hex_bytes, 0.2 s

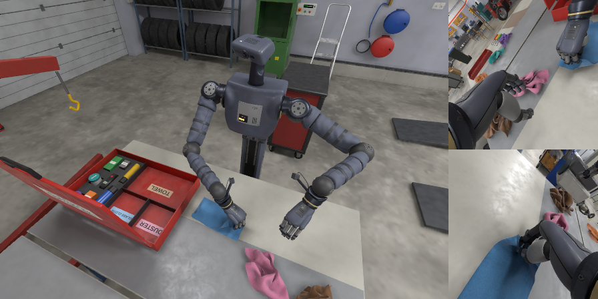R 68 946 522, -5 100 3, 88 6 -48, 0, tips 16 41 123, 22 54 126, 4 56 125, -13 49 122, -28 51 109. L 269 799 420, -1 100 -1, 79 1 61, 50, tips 15 -15 125, 21 -79 126, 4 -79 126, -13 -80 122, -28 -82 110. Base. Camera 982, 1 67 74, 100 -1 0

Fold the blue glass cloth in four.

80183D84A800800800FFF8008008008008008008008008008008008008008008008008008008008008007AA800800800800800800800800800800800800800800800800800800
